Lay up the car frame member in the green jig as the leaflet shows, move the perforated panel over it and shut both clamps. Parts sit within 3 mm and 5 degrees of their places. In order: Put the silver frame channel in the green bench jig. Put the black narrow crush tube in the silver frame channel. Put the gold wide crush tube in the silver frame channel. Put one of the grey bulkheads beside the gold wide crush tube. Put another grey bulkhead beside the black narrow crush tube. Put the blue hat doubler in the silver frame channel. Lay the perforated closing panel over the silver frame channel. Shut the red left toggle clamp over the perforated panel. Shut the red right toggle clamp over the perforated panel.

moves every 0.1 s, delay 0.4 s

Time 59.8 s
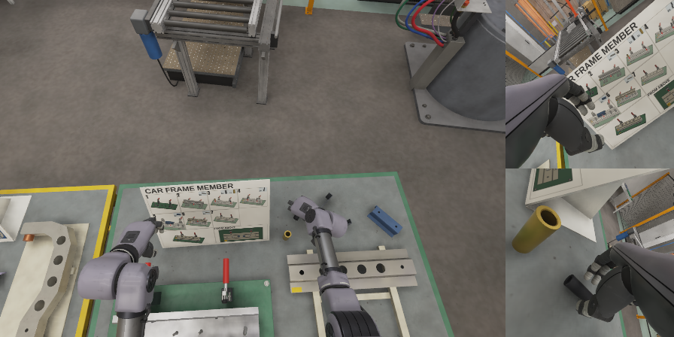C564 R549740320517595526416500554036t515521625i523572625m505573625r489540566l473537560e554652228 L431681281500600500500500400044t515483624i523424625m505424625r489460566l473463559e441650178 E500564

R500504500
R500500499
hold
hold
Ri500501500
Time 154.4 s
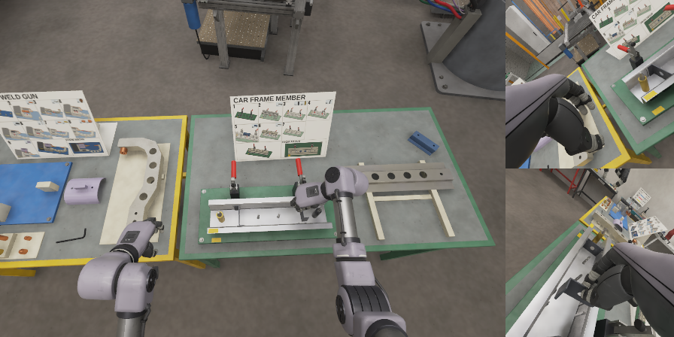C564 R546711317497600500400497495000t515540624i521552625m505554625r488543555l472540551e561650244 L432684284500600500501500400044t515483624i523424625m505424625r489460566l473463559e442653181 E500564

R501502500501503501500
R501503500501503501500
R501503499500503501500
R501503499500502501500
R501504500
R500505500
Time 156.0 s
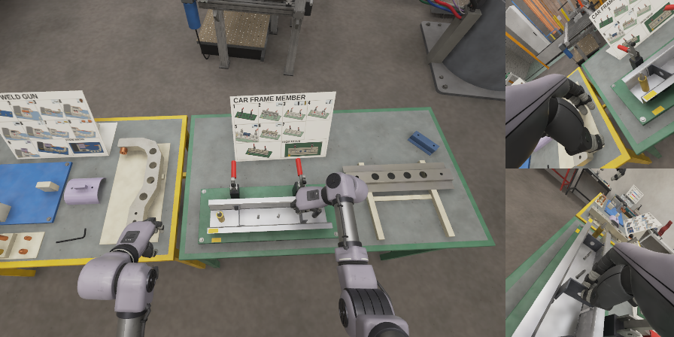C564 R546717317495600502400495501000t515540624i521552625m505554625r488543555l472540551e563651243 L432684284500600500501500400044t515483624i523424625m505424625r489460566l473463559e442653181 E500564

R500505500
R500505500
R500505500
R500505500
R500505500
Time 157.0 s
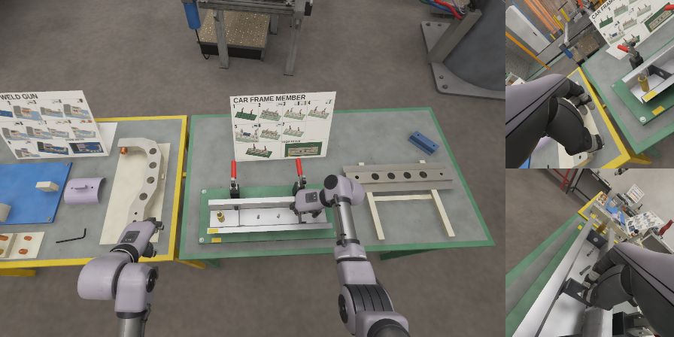C564 R546723317495600502400495501000t515540624i521552625m505554625r488543555l472540551e562650245 L432684284500600500501500400044t515483624i523424625m505424625r489460566l473463559e442653181 E500564

R500505500
R500504500
R500503500
R500502500
R501502500
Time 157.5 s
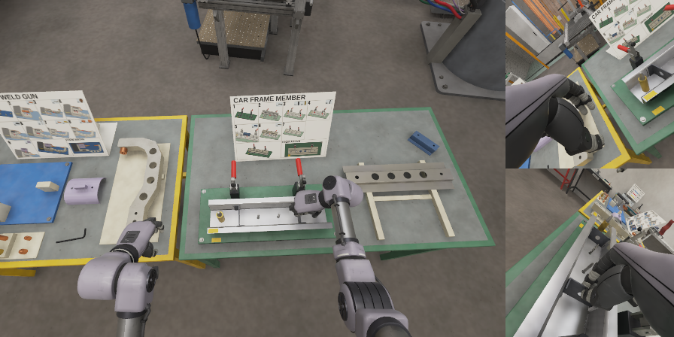C564 R546726317495600502400495501000t515540624i521552625m505554625r488543555l472540551e562650246 L432684284500600500501500400044t515483624i523424625m505424625r489460566l473463559e442653181 E500564

R501502500
R500502500
R500502500
R500500500
hold
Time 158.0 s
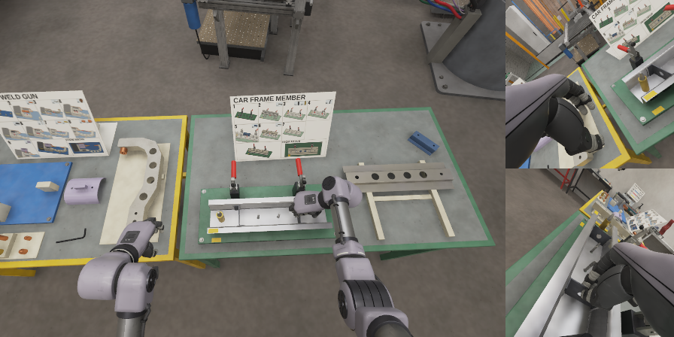C564 R547727317495600502400494501000t515540624i521552625m505554625r488543555l472540551e562649247 L432684284500600500501500400044t515483624i523424625m505424625r489460566l473463559e442653181 E500564

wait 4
Rt501509497i500495498m500498499
Rt501504499i500498499m500499500
R501500501t500499500i500501500m500501500
hold
Rt500499500
R500500500t500499500i500501500m500501500
Rt500498500i500502500m500502500
Rt500494500i501508500m500506500r500499502l500499501
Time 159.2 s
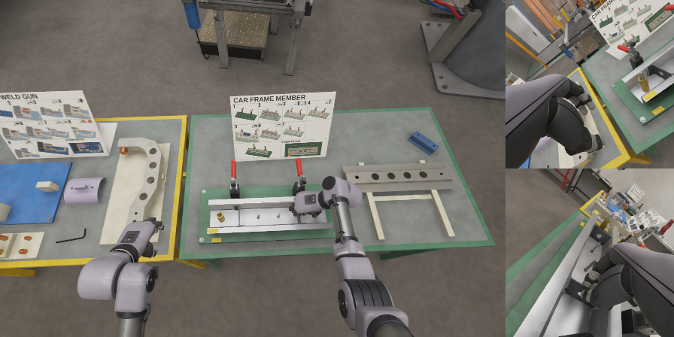C564 R547727317495600502400495501001t515539624i521554626m505555625r488543555l472540551e562649247 L432684284500600500501500400044t515483624i523424625m505424625r489460566l473463559e442653181 E500564

Rr500499505l500499504
Rr500499506l501498505
Ri500502500r500499505l500498505
Rr500499505l500499504
Rr500499504l500500503
Rr500499503
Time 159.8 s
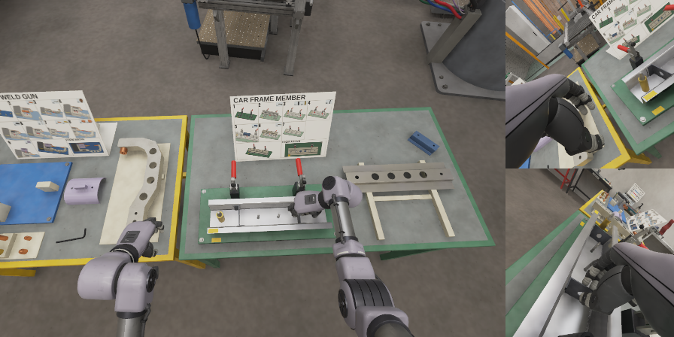C564 R547727317495600502400495501013t515533624i522561626m505561625r488542560l473539555e562649247 L432684284500600500501500400044t515483624i523424625m505424625r489460566l473463559e442653181 E500564

Rr500499502
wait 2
R500497500
R500494500
R500490500
R500488499
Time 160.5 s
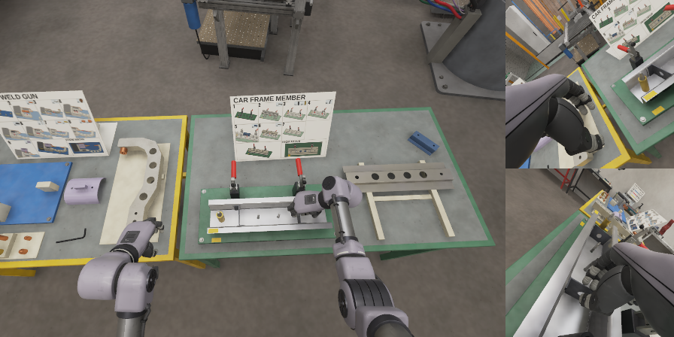C564 R547727317495600502400495501014t515532624i522562626m505561625r489540566l473538559e562649247 L432684284500600500501500400044t515483624i523424625m505424625r489460566l473463559e442653181 E500564

R500484500
R501480500
R501479500
R500479500500501500500
R499479501500506500500
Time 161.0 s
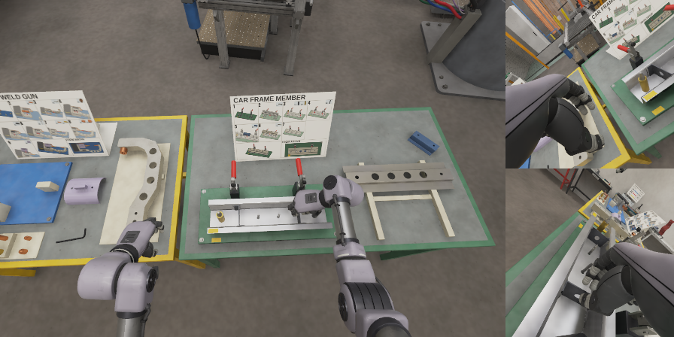C564 R547723317495600502400495501014t515532624i522562626m505561625r489540566l473538559e562650244 L432684284500600500501500400044t515483624i523424625m505424625r489460566l473463559e442653181 E500564

R500479500499512500500
R502480499499517500500
R505481500499519500500
R510483500499519500500
R514488500499519500500
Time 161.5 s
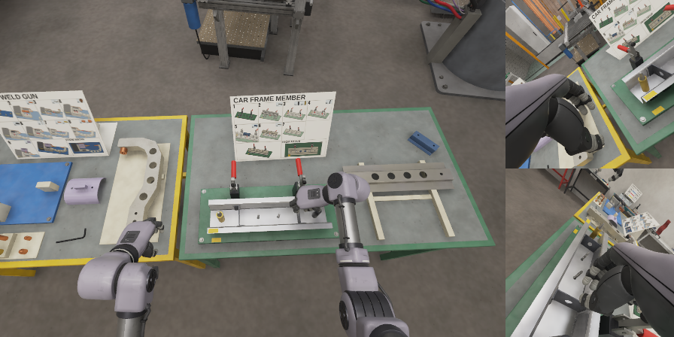C564 R547712317495600502400495507014t515532624i522562626m505561625r489540566l473538559e563652238 L432684284500600500501500400044t515483624i523424625m505424625r489460566l473463559e441653181 E500564

R518493499499519500500
R520497498499519500500
R521499499500519499500
R521500499500519499500
R520501499499519500500
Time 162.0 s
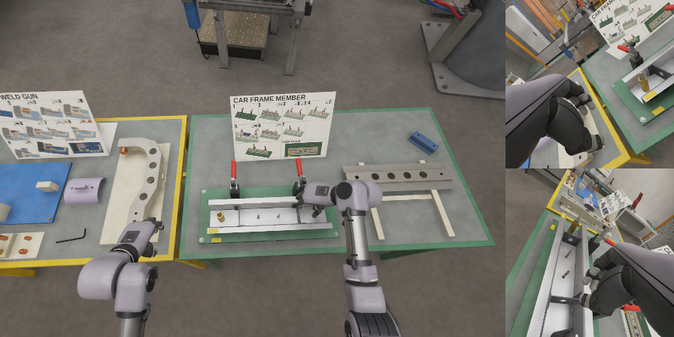C564 R551703317496600502408496540014t515532624i522562626m505561625r489540566l473538559e567655229 L432684284501600500501500400044t515483624i523424625m505424625r489460566l473463559e441653181 E500564

R521501499499519499500
R521501498500519499500
R520500499500519499500
R521500499499519499500
R520500499499519499500
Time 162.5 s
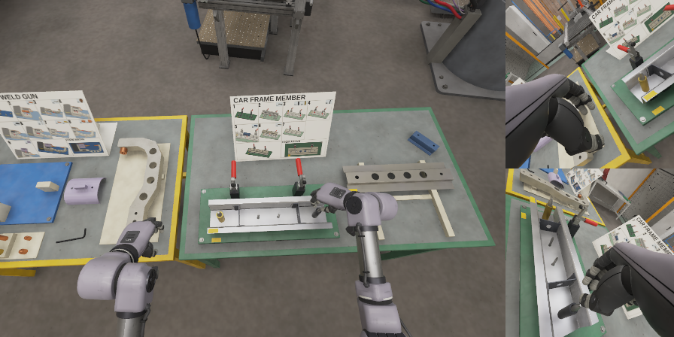C564 R562703316497600501428497569014t515532624i522562626m505561625r489540566l473538559e573656221 L432684284501600500501500400044t515483624i523424625m505424625r489460566l473463559e441653181 E500564

R519500499500518499500
R518501499500517499500
R516501499499514500500
R513500499499512500500
R510499499500509499500
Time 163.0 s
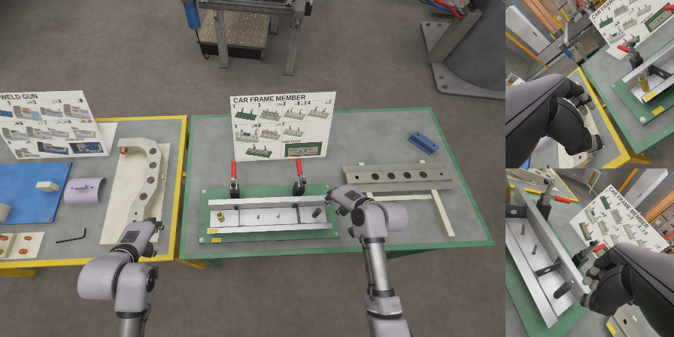C564 R573703316499600501455499589014t515532624i522562626m505561625r489540566l473538559e576656214 L432684284500600500501500400044t515483624i523424625m505424625r489460566l473463559e441653181 E500564

R506500499500506499500
R503500500
R501500501500501500500
hold
hold
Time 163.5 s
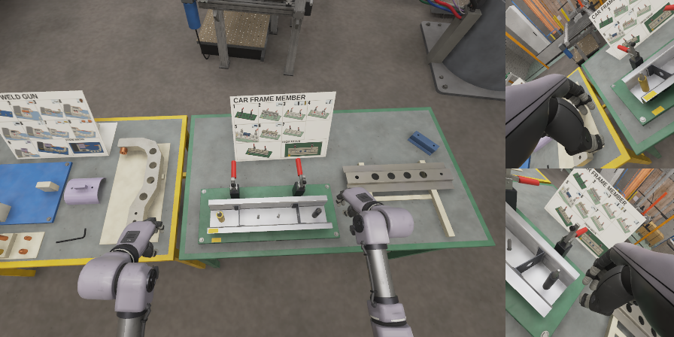C564 R580703315500600500476500597014t515532624i522562626m505561625r489540566l473538559e577655212 L432684284500600500501500400044t515483624i523424625m505424625r489460566l473463559e441653181 E500564

hold
Rt500495501i500506501m500497498
Rt500482503i502520503m500486486
Rt500469502i503531502m500482468
Rt501465499i504535498m500488459
Rt500472496i502524496m500497467
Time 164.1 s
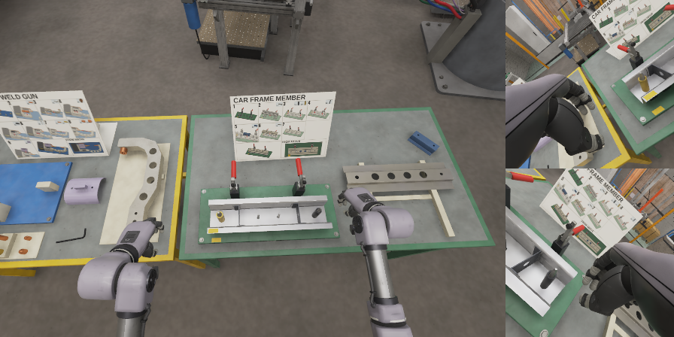C564 R581703315500600500478500597015t515532624i522563626m505561625r489540566l473538559e577655212 L432684284500600500501500400044t515483624i523424625m505424625r489460566l473463559e442653181 E500564

Rt500484496m500501482
Rm500500492
hold
hold
B502497500
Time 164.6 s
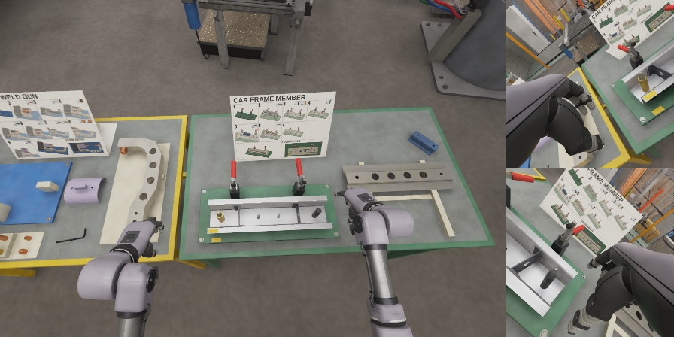C564 R581703315500600500478500597069t515490624i526604625m505544578r489540566l473538559e577655212 L432684284500600500501500400044t515483624i523424625m505424625r489460566l473463559e442653181 E500564

B506492500
B511486500
B515480500
B520474500
R501500500 B524469500
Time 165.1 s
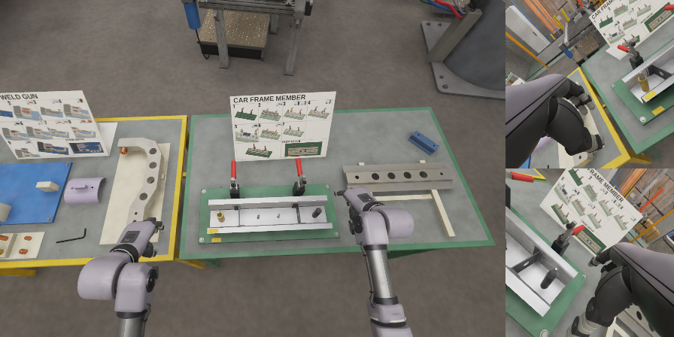C564 R579700308500600500478500598071t515488623i526605625m505544574r489540566l473538559e575653205 L430682277500600500500500400044t515483624i523424625m505424625r489460566l473463559e439650175 E500564

B528464500
B530459500
B533455500
B537451500
B539449500
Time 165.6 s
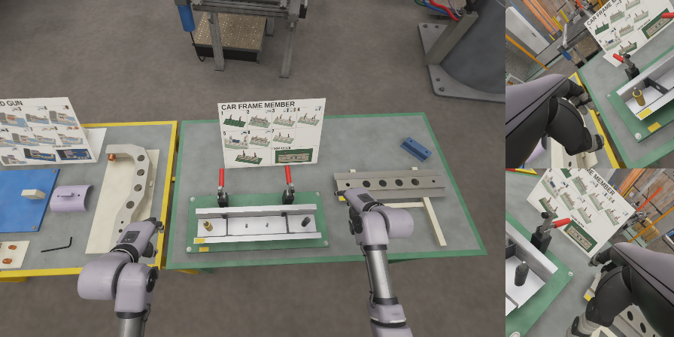C564 R582696310500600500479500598071t515488623i526605625m505544574r489540566l473538559e577649207 L433678281500600500499500400044t515483624i523424625m505424625r489460566l473463559e441646178 E500564

B541446500
B544442500
B544442500
B545441501
B545441501
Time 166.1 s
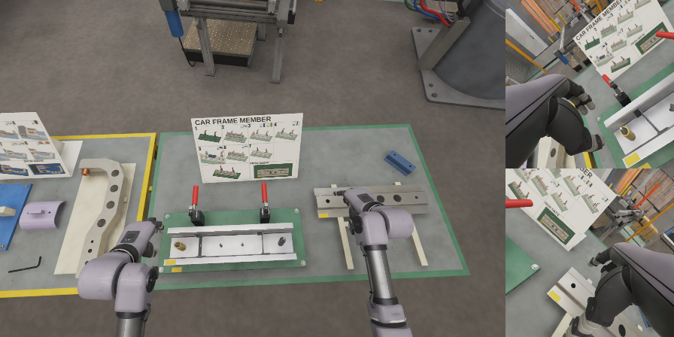C564 R583698315500600500478500597071t515488623i526605625m505544574r489540566l473538559e580650212 L435679283500600500501500400044t515483624i523424625m505424625r489460566l473463559e445647181 E500564

B545440500
B545440500
B544442500
B542445500
B540447500
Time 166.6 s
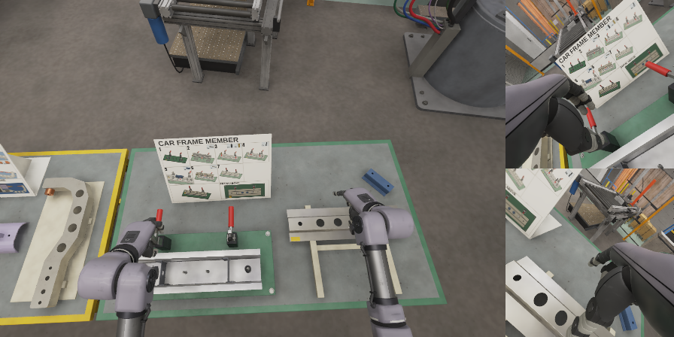C564 R584696315500600500478500598071t515488623i526605625m505544574r489540566l473538559e580649212 L436678285500600500500500400044t515483624i523424625m505424625r489460566l473463559e444646182 E500564

B537451500
B535454500
B532458500
B528462500
B524467500
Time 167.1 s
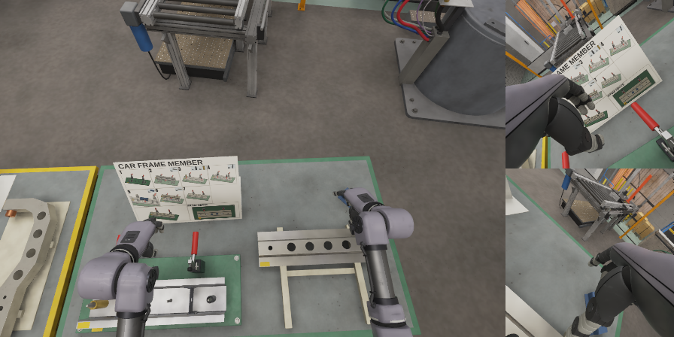C564 R584699314500600500478500598071t515488623i526605625m505544574r489540566l473538559e580651211 L436680283500600500500500400044t515483624i523424625m505424625r489460566l473463559e444649181 E500564

B520473500
B517479500
B512484500
B508490500
hold
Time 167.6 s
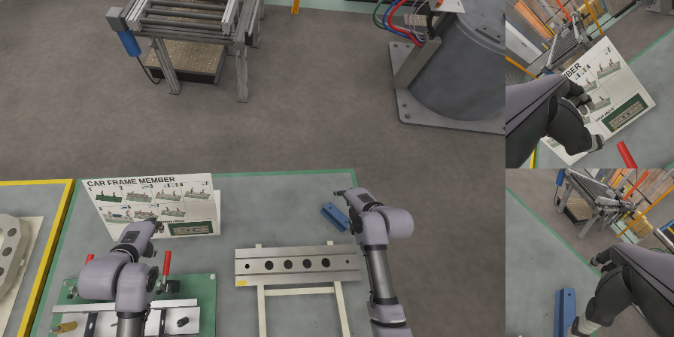C563 R585698315500600500479500598071t515488623i526605625m505544574r489540566l473538559e580651211 L436680285500600500499500400044t515483624i523424625m505424625r489460566l473463559e444648182 E500564

hold
hold
hold
hold
hold
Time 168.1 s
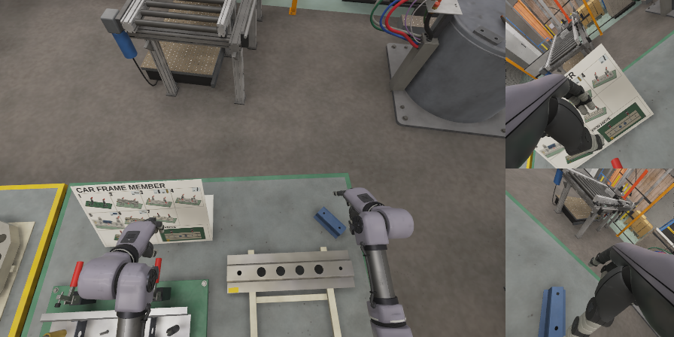C564 R579699309500600500478500598071t515488623i526605625m505544574r489540566l473538559e575652206 L430681278500600500500500400044t515483624i523424625m505424625r489460566l473463559e439649176 E500564

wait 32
R500502500500502500500t501508502i500497501
R500505499500505500500t500511501i499494501
R500508499500508500500t500514501i499491501
R501510499500510500500t500512500i499490500
R501513500500513500500t500511500i499490500
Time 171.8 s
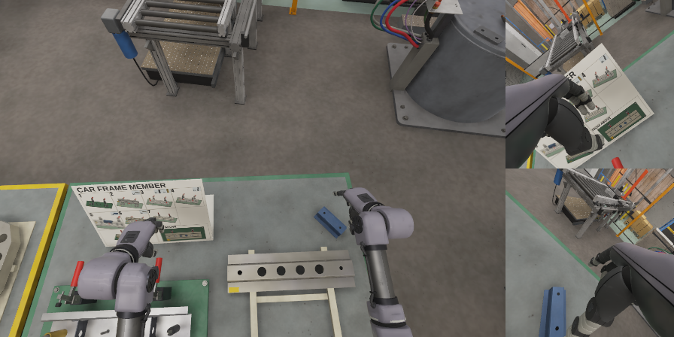C564 R579700309500600500479500598070t515489623i526604625m505544574r489540566l473538559e575652206 L431681278500600500500500400044t515483624i523424625m505424625r489460566l473463559e440649176 E500564

R500515499500515500500t500506500i499490500
R500516499500516499500t500507500i499490500
R500516499500517499500t500502500i500501500
R500516499500517500500t500507500i500497500m500500499r500500499l500500499
R501516499500517500500t500499500i500499500m500499500r500501500l500500501
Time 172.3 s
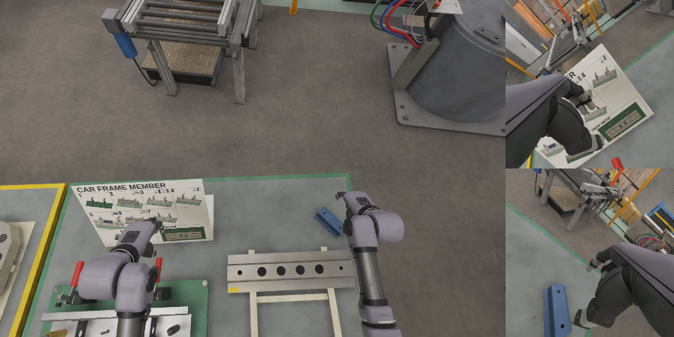C564 R580705309499600500499500600043t515508624i524589626m505544574r489540566l473538559e569653205 L431681278500600500500500400044t515483624i523424625m505424625r489460566l473463559e440649176 E500564

R501516499500516499500t500502500m500500501r500500501
R501516499500516499500i500496500m500500501r500500501l500500501
R501516499500517499500t500501500i500498500m500501500
R501516499501517500500t500506500i499493500m500500497r500500498l500500498
R501516499501516500500t500501500i500498500m500500499r500500499l500500499
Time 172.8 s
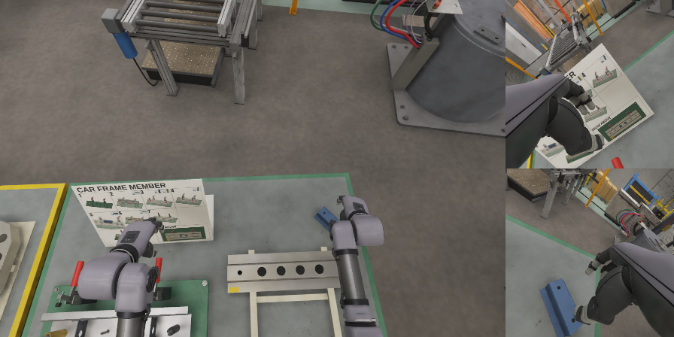C564 R580714308499600500529501596036t515512624i524584626m505543574r489540566l473538560e561654206 L431681278500600500500500400044t515483624i523424625m505424625r489460566l473463559e440649176 E500564

R501516499500516499500t500502500i500497500
R500516500500516499500t500497500i500501500m500500502r500500501l500500501
R500516500500517500500t500498500m500500501
R501516500500517500500
R500515500500516500500
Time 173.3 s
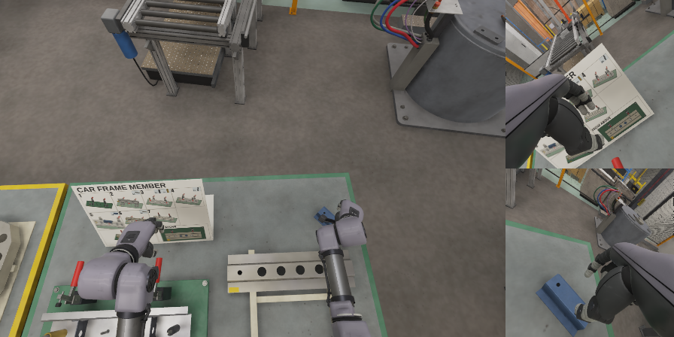C564 R581722308500600500556500583031t515515624i523578626m505544573r489540565l473538559e556654209 L431681278500600500500500400044t515483624i523424625m505424625r489460566l473463559e440649176 E500564

R499516500500516500500
R500516500500515500500
R501515500500510500500
R501514500
R500512499
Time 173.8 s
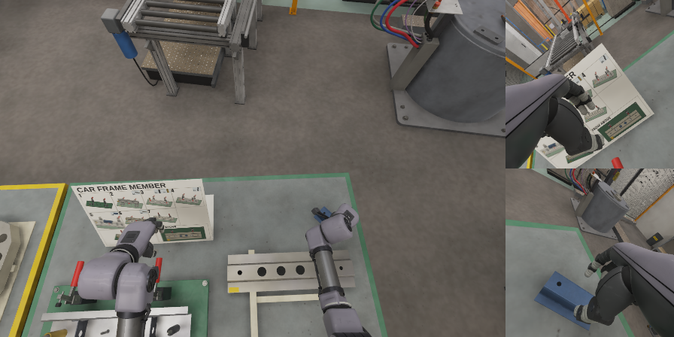C564 R581731308500600500578500562033t515513624i523579626m505544574r489540566l473538560e553653216 L431681278500600500500500400044t515483624i523424625m505424625r489460566l473463559e440649176 E500564

R500509500
R500507500
R500506500
hold
hold
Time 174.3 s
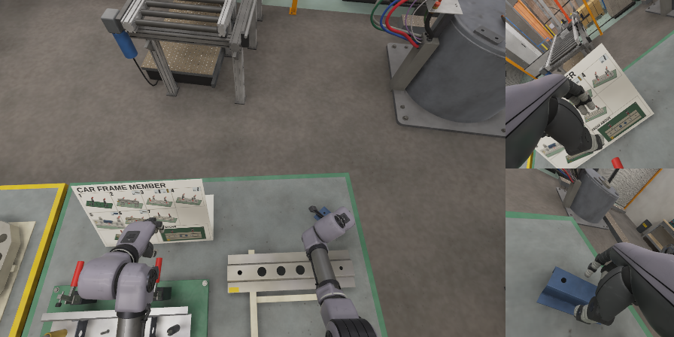C564 R581738308500600500583500555033t515513624i523579626m505544574r489540566l473538560e553652222 L431681278500600500500500400044t515483624i523424625m505424625r489460566l473463559e440649176 E500564

hold
R501499500t500504500i500496500
R502499500t500505500i499494500
Rt500505500
Rt500504500i499494500
Rt500504500i499494500
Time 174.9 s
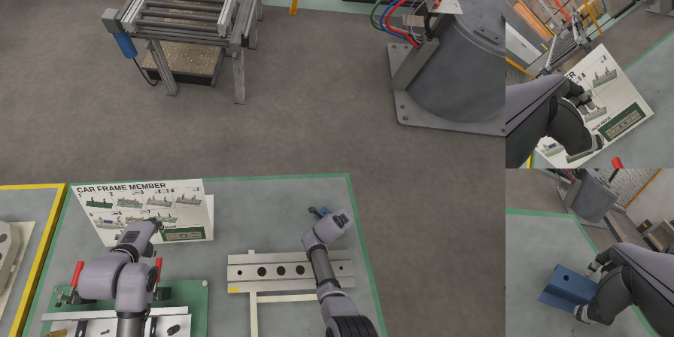C564 R581739308500600500583500555032t515514624i523578626m505544574r489540566l473538560e553652223 L431681278500600500500500400044t515483624i523424625m505424625r489460566l473463559e440649176 E500564

Rt500504500i499493500
Rt500504500i500498500
Rt500503500i499495499
Rt500507498i499491497m500500498r500500498l500500498
Rt501510498i499487497m500500497r500500497
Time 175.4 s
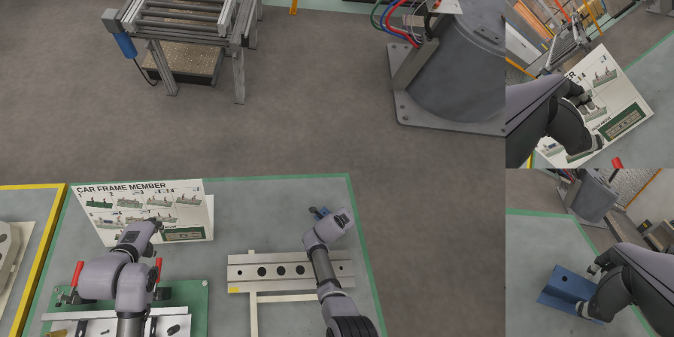C564 R581739308500600500583500555022t515520625i523570626m505544574r489540566l473538560e554652223 L431681278500600500500500400044t515483624i523424625m505424625r489460566l473463559e440649176 E500564

Ri499489497m500500497l500500497
Rt502511498i499489497m500500497r500500497
Rm500500497r500500497l500500498
Rm500500497l500500498
Rm500500497r500500497l500500498
hold
Rm500500497r500501497l500501498
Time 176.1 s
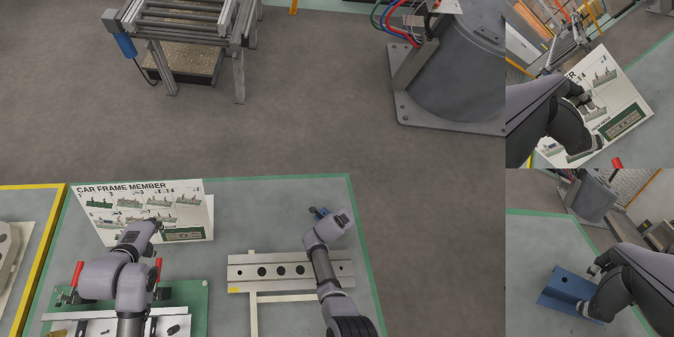C564 R581739308500600500583500555021t515520624i522568626m505544570r489540562l473538556e554652223 L431681278500600500500500400044t515483624i523424625m505424625r489460566l473463559e440649176 E500564

R500499500
R500498501m500500497r500501498l500501498
R500497501
R500497501
R500497500m500501499r500501499l500501499
R500497500
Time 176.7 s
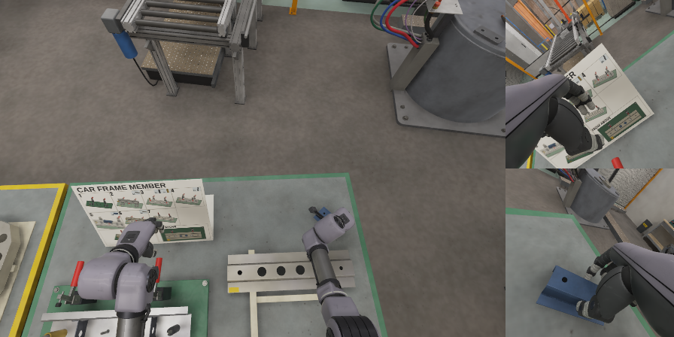C564 R581739308500600500583500555021t515520624i522568626m505544565r488541558l473539553e553652222 L431681278500600500500500400044t515483624i523424625m505424625r489460566l473463559e440649176 E500564

R500497500
R500497500
R500496500
R500496501
hold
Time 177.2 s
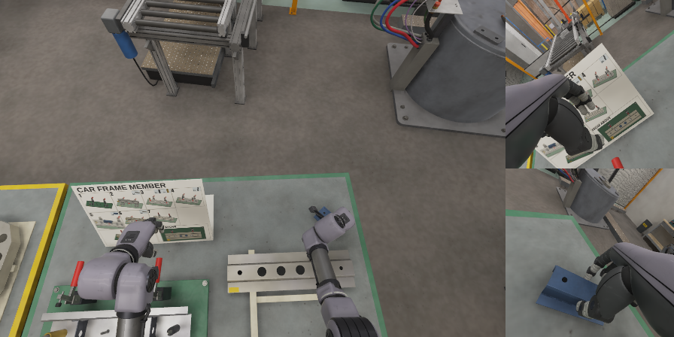C564 R579740306500600500583500555021t515520624i522568626m505545563r488542556l472540552e551655220 L429683277500600500500500400044t515483624i523424625m505424625r489460566l473463559e437652175 E500564

hold
R500496500
R500493500
R500489500500498500500
R500486500500496500500
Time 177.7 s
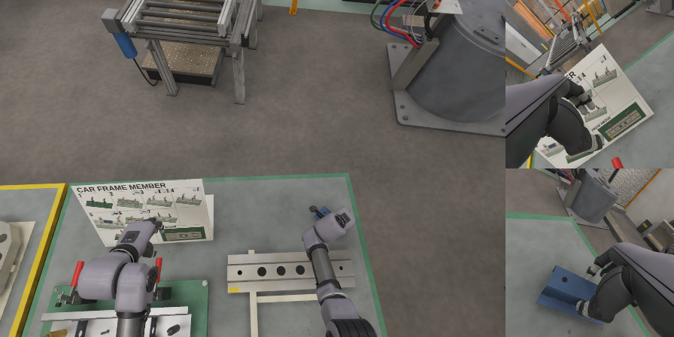C564 R581736308500600500583500555021t515520624i522568626m505545563r488542556l472540551e553652221 L431681278500600500500500400044t515483624i523424625m505424625r489460566l473463559e440649176 E500564

R500483500500493500500
R500480500500491500500
R500478501500489500500
R499479501500489500500
R498479501500489500500
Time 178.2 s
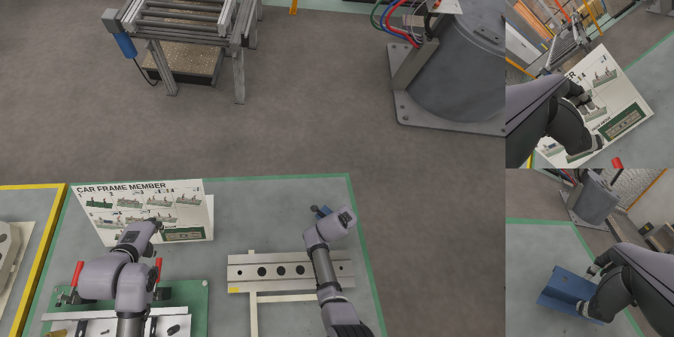C564 R581731308500600500580500560021t515520624i522568626m505545563r488542556l472540551e553653217 L431681278500600500500500400044t515483624i523424625m505424625r489460566l473463559e440649176 E500564

R497479501500490500500
R496479501500490500500
R495479501500489500500
R494479502500489500500
R493480502500489500500
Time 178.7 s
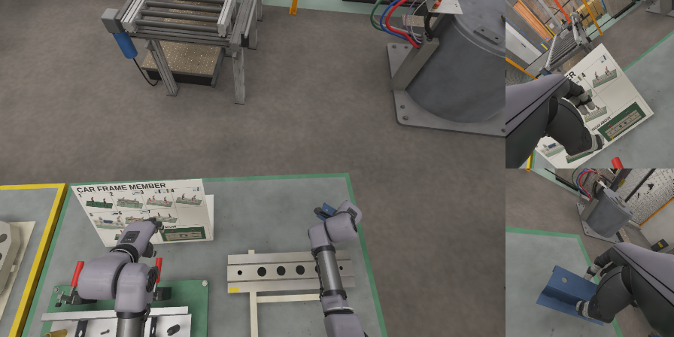C564 R580720308500600500567500574021t515520624i522568626m505545563r488542556l472540551e554654211 L431681278500600500500500400044t515483624i523424625m505424625r489460566l473463559e440649176 E500564

R491480503500489500500
R491481503500490500500
R491481503500490501500
R491481503499489501500
R491481503499489500500
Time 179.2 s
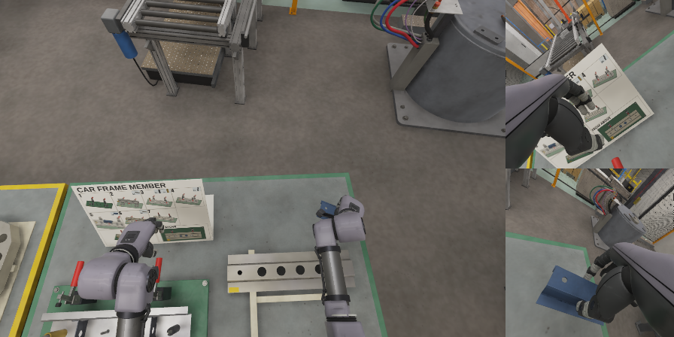C564 R577709309500600500551500586021t515520624i522568626m505545563r488542556l472540551e553654207 L431681278500600500500500400044t515483624i523424625m505424625r489460566l473463559e440649176 E500564

R490481503500489500500
R489482503500490500500
R490482503500490500500
R490482503500490501500
R491483502500490501500
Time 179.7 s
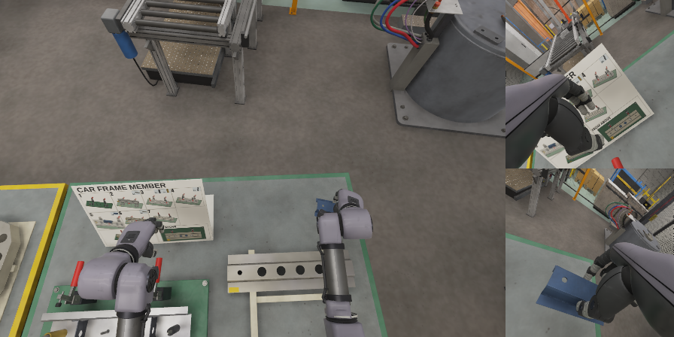C564 R572700310500600500533500594021t515520624i522568626m505545563r488542556l472540551e552654207 L431681278500600500500500400044t515483624i523424625m505424625r489460566l473463559e440649176 E500564

R493486502500492500500
R494488502500494500500
R495491501500495500500
R497493501500496500500
hold
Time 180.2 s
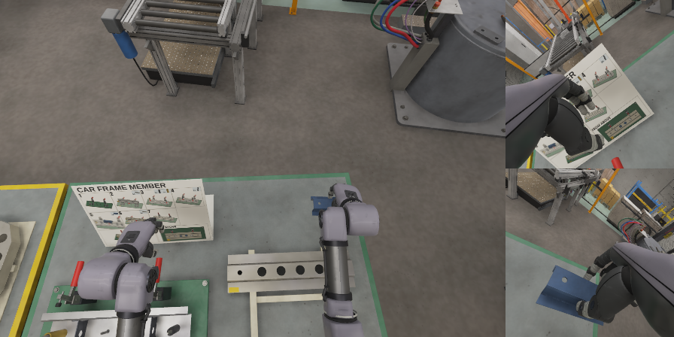C564 R567691311500600500517500599021t515520624i522568626m505545563r488542556l472540551e550653209 L431681278500600500500500400044t515483624i523424625m505424625r489460566l473463559e440649176 E500564

hold
R500499500
hold
hold
B498503500
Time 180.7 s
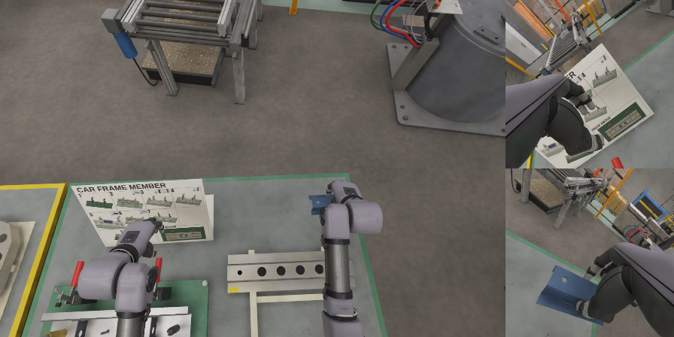C564 R565689312500600500511500599021t515520624i522568626m505545563r488542556l472540551e550653209 L431681278500600500500500400044t515483624i523424625m505424625r489460566l473463559e440649176 E500564

B496507500
B493513500
B490519500
B487524500
B484529500
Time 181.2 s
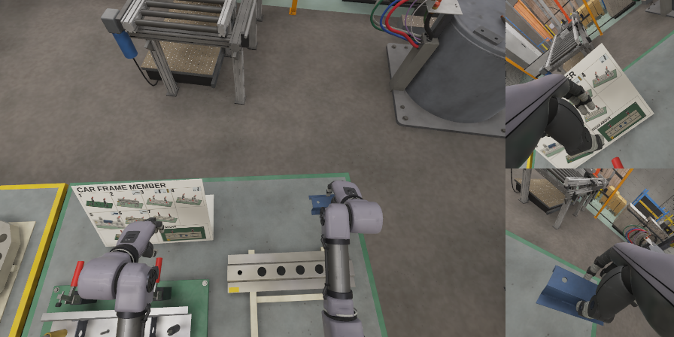C564 R564689312500600500512500599021t515520624i522568626m505545563r488542556l472540551e547654210 L429682280500600500500500400044t515483624i523424625m505424625r489460566l473463559e437650177 E500564

B481533500
B479538500
B477543500
B475546500
B472551500
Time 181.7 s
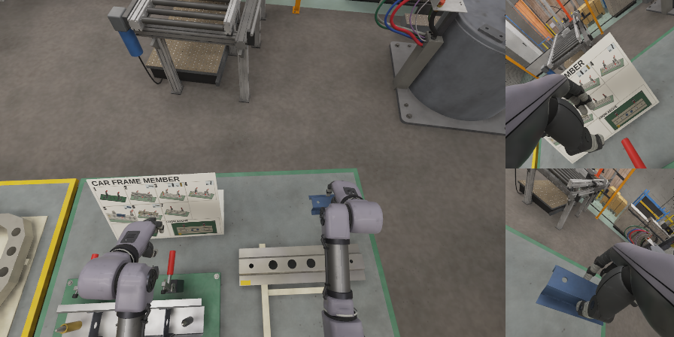C564 R564686314500600500512500599021t515520624i522568626m505545563r488542556l472540551e547651212 L429679282500600500499500400044t515483624i523424625m505424625r489460566l473463559e437647179 E500564

B470554501
B468558501
B467559500
B466562500
B465563500
